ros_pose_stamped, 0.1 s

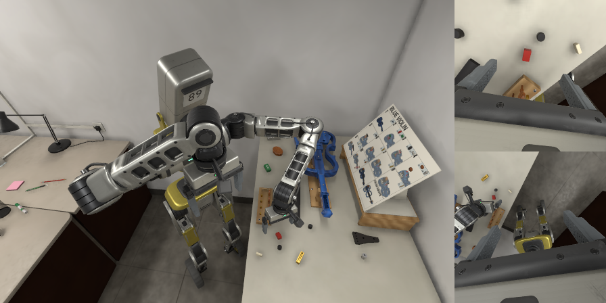R 397 -73 495, 0 0 -100, 0 -100 0, 110. L 382 171 94, -1 -3 -100, -24 -97 4, 110. Base. Camera 704 -205 931, -65 37 -66, 56 83 -9
right_pose: {position: {x: 0.3967, y: -0.0731, z: 0.4948}, orientation: {x: 1.000, y: 0.000, z: 0.000, w: 0.000}}
right_gripper: {position: 0.1100}
left_pose: {position: {x: 0.3817, y: 0.1709, z: 0.0936}, orientation: {x: 0.992, y: -0.123, z: -0.005, w: 0.017}}
left_gripper: {position: 0.1100}
base: {forward: 0.0000, left: 0.0000, turn_left: 0.000}

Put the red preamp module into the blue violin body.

left_pose: {position: {x: 0.3826, y: 0.1724, z: 0.0916}, orientation: {x: 0.992, y: -0.124, z: 0.001, w: 0.006}}
